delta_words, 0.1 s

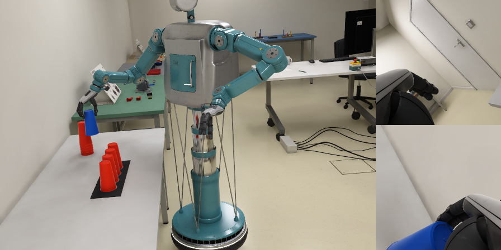R -593 565 2078, 0 100 0, -88 0 -47, 52, tips 15 11 125, 21 78 126, 4 78 126. L 37 534 1524, -18 87 -47, 32 50 80, 96, tips 15 12 123, 21 -106 124, 4 -106 125. Base. Camera 826, -2 30 95, 100 7 0

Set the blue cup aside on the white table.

R right 7 down 56 near 8 ccw 3 close 15t500505500i500498500m500498500 L right 0 B500500500
